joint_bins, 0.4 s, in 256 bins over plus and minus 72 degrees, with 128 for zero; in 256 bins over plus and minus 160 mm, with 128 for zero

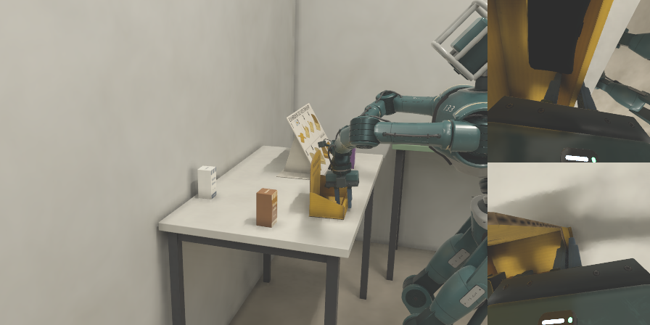R joints 88 39 -106 106 64 -68 76, 501 -149 51, 34 -1 -94, -2 -100 0, 2. L joints 91 4 -113 81 101 -69 -19, 429 -28 20, -11 0 -99, -99 2 11, 29. Torso joints 370. Base. Camera 301 1682 647, 27 -92 -27, -96 -28 -1

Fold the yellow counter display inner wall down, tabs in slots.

128 128 128 128 128 128 128 0 130 129 129 131 128 127 130 1 128 128 128 128
